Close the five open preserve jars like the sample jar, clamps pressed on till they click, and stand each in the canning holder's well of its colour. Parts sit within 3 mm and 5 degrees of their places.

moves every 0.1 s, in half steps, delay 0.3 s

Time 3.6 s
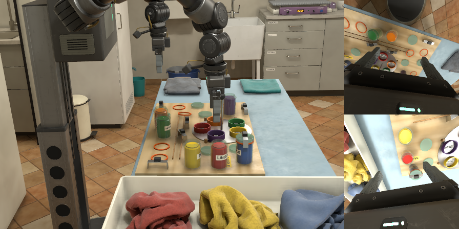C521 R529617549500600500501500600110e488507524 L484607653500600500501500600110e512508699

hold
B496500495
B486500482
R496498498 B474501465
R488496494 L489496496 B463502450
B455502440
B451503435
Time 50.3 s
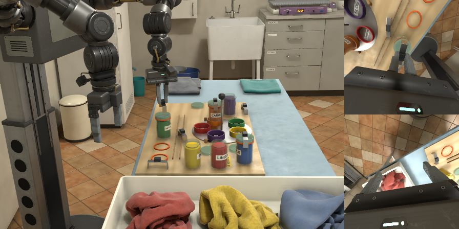C521 R450617519500600500535500594110e404507510 L486631618500600500402500478015e494535672

hold
hold
hold
L500506503
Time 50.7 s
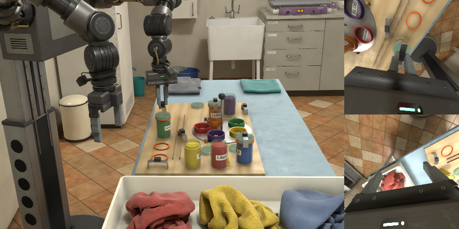C521 R451617519500600500535500594110e404506510 L486632618500600500402500478015e494536672

L500514503
L498522501
L500526500
L500528500
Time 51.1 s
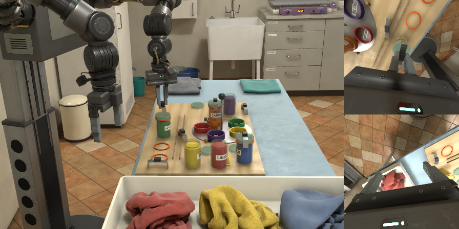C521 R451617519500600500535500594110e404506510 L486632618500600500402500478015e494536672

L500528500
L500524500
L498520501
L500514500
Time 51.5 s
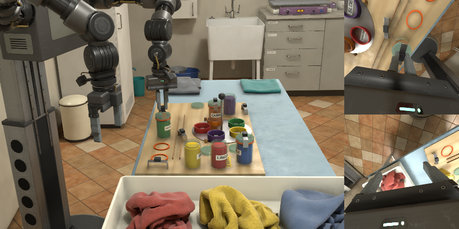C521 R451617519500600500535500594110e404506510 L486637618500600500402500478015e494540672

L498512501
hold
hold
hold
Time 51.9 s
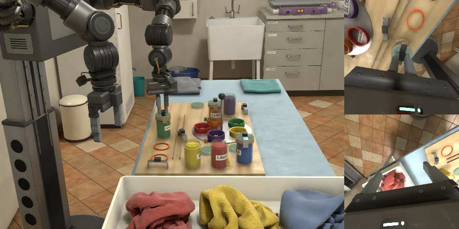C521 R450617519500600500535500594110e404506510 L486641618500600500402500478015e494543671

L498502501
L498488501
L498462501
L500436500500498500500
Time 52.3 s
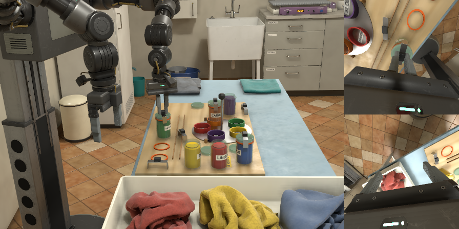C521 R450617519500600500535500594110e404506510 L486641618500600500402500478015e493543671

L498428501
L498434501
L500450500
L500468500
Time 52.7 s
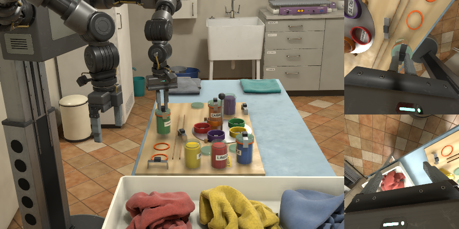C521 R451617519500600500535500594110e404506510 L486635618500600500403500478015e494538672

hold
L500494500
hold
hold
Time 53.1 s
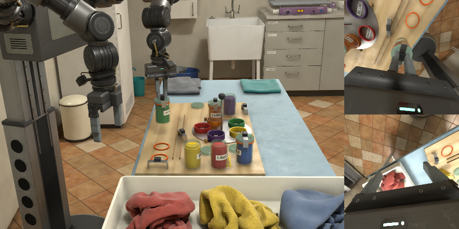C521 R450617519500600500535500594110e404506510 L486625618500600500403500477015e494531673

hold
B500500499
B505500491
B513500476
R499502496 B521499461
B528499449
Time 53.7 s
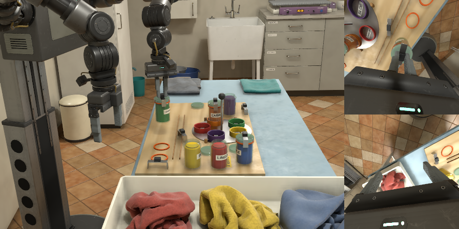C521 R450617519500600500535500594110e404506510 L486624618500600500403500477015e494531673

L501500492 B534498441
B536498437
L499498498500502500500 B535498435
R497498502 B532498441
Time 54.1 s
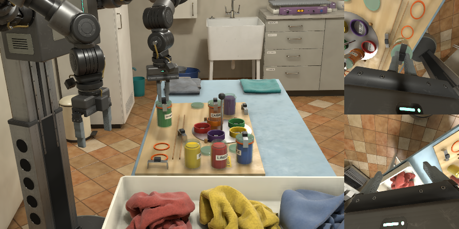C521 R441617507500600500546500589110e394506503 L488624601500600500401500489015e503531655

B528499449
B521499462
L501496504 B512500477
R502496506
